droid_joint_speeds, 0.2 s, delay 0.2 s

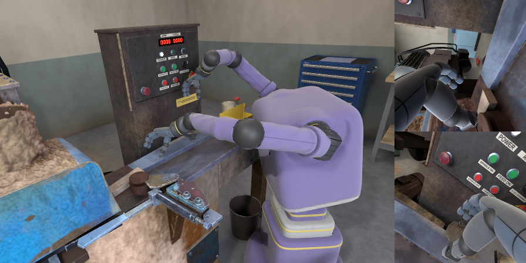R joints 146 22 -101 91 -87 102 -72, 551 -136 1157, 9 10 -99, 71 -70 -1, 66, tips 17 -1 106, 26 81 107, 7 81 107. L joints 124 24 -112 88 46 -53 36, 717 120 1012, 57 40 -72, -73 66 -21, 64, tips 17 0 105, 26 -80 106, 7 -80 106. Torso joints 226. Camera 529 1010 1496, 1 -91 -42, -100 2 -5

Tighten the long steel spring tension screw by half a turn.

[0.00, 0.00, 0.00, 0.00, 0.00, 0.00, 0.00, 0.20, 0.000, 0.000, 0.000, 0.000, 0.000, 0.000, 0.000, 0.000, 0.000, -0.10, 1.00, 0.29, 0.52, 0.28, 0.68, 0.05, 0.24, 0.000, 0.000, 0.000, 0.000, 0.000, 0.000, 0.000, 0.000, 0.000, 0.000]
